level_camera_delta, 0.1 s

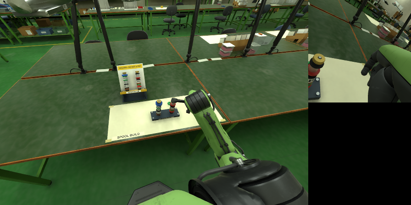R 192 461 397, 8 98 16, 39 -18 90, 42, tips 15 8 117, 15 86 118, 7 44 74, -10 40 66. Base. Head -18 48. Camera 663, 0 74 67, 100 0 0

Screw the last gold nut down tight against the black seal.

done
